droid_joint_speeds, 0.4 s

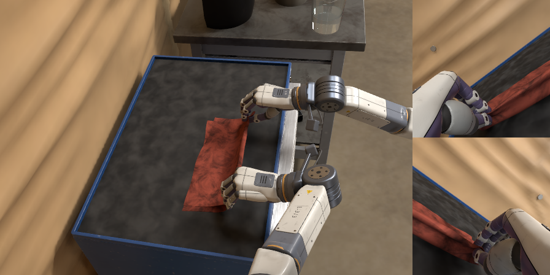R joints 9 28 -7 119 -164 51 -164, 599 -246 1007, 56 8 -82, 82 11 57, 0, tips 16 45 122, 20 59 125, 4 58 124, -12 55 121, -27 57 109. L joints 78 15 -105 111 5 -101 107, 563 -5 1007, 56 7 -82, -82 -11 -57, 0, tips 15 -39 126, 22 -52 126, 5 -51 125, -13 -47 122, -28 -49 109. Torso joints 754. Base. Camera 325 513 1844, 32 -59 -74, -92 -37 -10

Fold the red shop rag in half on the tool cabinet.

[-0.13, -0.11, 0.10, 0.03, 0.01, -0.04, -0.14, 1.00, 0.000, 0.000, 0.000, -0.001, -0.005, 0.001, 0.000, -0.004, -0.002, 0.000, -0.002, 0.000, 0.000, -0.002, 0.000, -0.06, -0.02, -0.05, 0.01, -0.06, -0.05, 0.05, 1.00, 0.000, 0.000, 0.000, 0.000, 0.000, 0.000, 0.000, 0.000, 0.000, 0.000, 0.000, 0.000, 0.000, 0.000, 0.000, -0.002, 0.000, 0.000, 0.000]
